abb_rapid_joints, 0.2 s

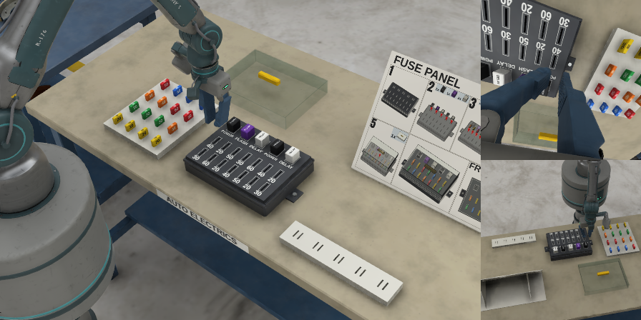R joints 23 37 114 0 28 -13, 483 -192 108, 0 0 -100, 18 98 0, 19. Torso joints 305. Base. Camera -552 -984 1221, 59 41 -70, 50 -86 -8
MoveAbsJ [23.1,37.5,114.4,0.4,28.2,-12.8], vmax, fine, tool0;
g_MoveTo 18.9;
Set_torso [305.0];
Set_base [0.0,0.0,0.0];

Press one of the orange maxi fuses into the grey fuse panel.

MoveAbsJ [16.7,35.8,118.3,0.4,26.1,-6.4], vmax, fine, tool0;
